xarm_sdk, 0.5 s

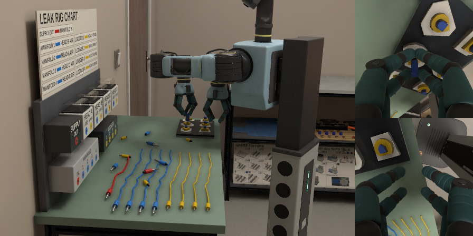R 225 18 94, 0 0 -100, -96 -27 0, 23, tips 19 -19 131, 19 19 131, -19 19 131, -19 -19 131. L 419 -44 75, -12 7 -99, -50 -87 0, 0, tips 19 8 131, 19 -5 130, -19 -11 131, -19 13 131. Base. Camera -611 1530 542, 54 -80 -25, -82 -57 2
right.set_servo_cartesian([225.2, 18.4, 93.6, -179.9, 0.1, -74.3])
right.set_gripper_position(172)
right.move_thumb(18.6, -19.4, 130.8)
right.move_index(18.6, 19.3, 131.2)
right.move_middle(-18.6, 19.1, 131.4)
right.move_ring(-18.6, -19.1, 131.4)
left.set_servo_cartesian([418.9, -44.0, 74.6, 180.0, 8.0, -30.0])
left.set_gripper_position(0)
left.move_thumb(18.6, 7.8, 130.7)
left.move_index(18.6, -5.4, 130.2)
left.move_middle(-18.6, -10.8, 131.4)
left.move_ring(-18.6, 13.4, 130.9)
base.move(0.0, 0.0, 0.0)

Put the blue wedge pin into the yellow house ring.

right.set_servo_cartesian([225.1, 18.4, 93.6, -179.9, 0.1, -74.3])
right.set_gripper_position(176)
right.move_thumb(18.5, -19.4, 130.9)
right.move_index(18.6, 19.4, 131.1)
right.move_middle(-18.6, 19.0, 131.4)
right.move_ring(-18.6, -19.0, 131.5)
left.set_servo_cartesian([418.5, -41.2, 66.6, 180.5, 8.2, -28.4])
left.move_thumb(18.6, 6.4, 129.9)
left.move_index(18.6, -2.2, 128.7)
left.move_middle(-18.6, -4.8, 129.2)
left.move_ring(-18.6, 7.8, 129.0)
base.move(0.0, -0.1, 0.0)
